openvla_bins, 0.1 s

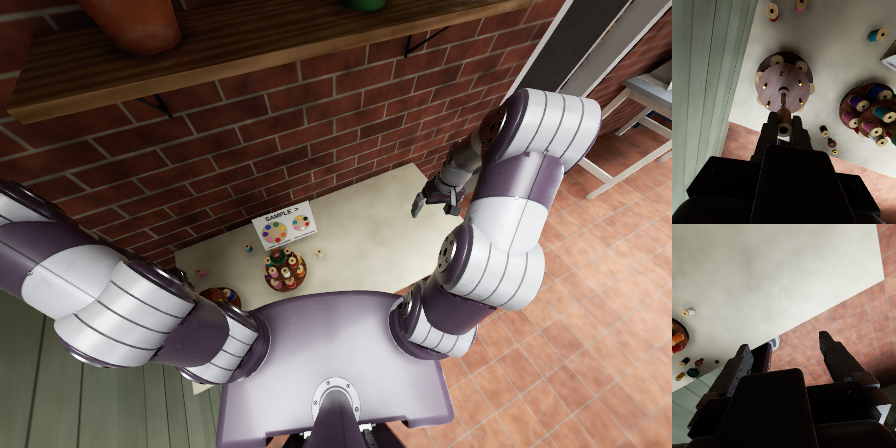R 295 -40 732, 0 51 86, 100 -8 5, 94. L -436 211 686, 0 51 86, 78 -54 32, 20. Base. Camera 1742, 0 -51 -86

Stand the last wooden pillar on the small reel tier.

128 128 128 128 128 128 255 128 128 128 128 128 128 30 128 128 128
